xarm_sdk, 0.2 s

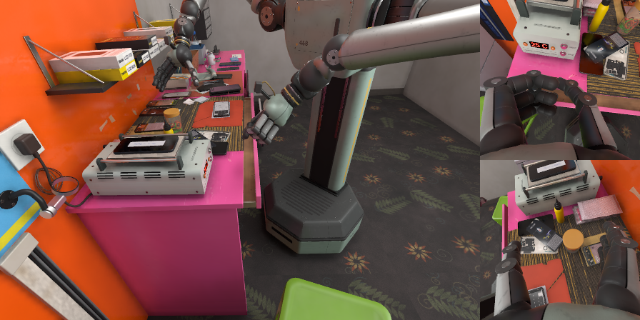R 517 -326 184, 59 47 -65, 57 -82 -7, 126, tips 0 -75 145, 23 74 147, 0 74 147, -23 74 147. L 524 34 109, 57 -50 -66, -66 -75 -1, 0, tips 0 0 145, 23 -11 108, 0 -11 108, -23 -11 108. Camera 931 456 452, -53 -60 -59, -72 69 -6
right.set_servo_cartesian([516.6, -326.4, 183.5, -174.3, -48.9, 30.8])
right.set_gripper_position(850)
right.move_thumb(0.0, -75.3, 145.1)
right.move_index(23.0, 73.6, 146.7)
right.move_middle(0.0, 73.6, 146.7)
right.move_ring(-23.0, 73.6, 146.7)
left.set_servo_cartesian([523.7, 34.2, 109.4, -179.4, -49.0, -41.9])
left.set_gripper_position(0)
left.move_thumb(0.0, 0.3, 145.0)
left.move_index(23.0, -11.0, 108.4)
left.move_middle(0.0, -11.3, 108.4)
left.move_ring(-23.0, -11.0, 108.4)

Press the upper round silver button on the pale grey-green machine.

right.set_servo_cartesian([516.9, -326.7, 183.2, -174.4, -48.9, 30.9])
left.set_servo_cartesian([505.2, 53.4, 129.6, -179.5, -49.6, -41.9])
left.move_thumb(0.0, 0.8, 145.2)
left.move_index(23.0, -11.1, 108.3)
left.move_middle(0.0, -11.2, 108.9)
left.move_ring(-23.0, -11.1, 108.3)
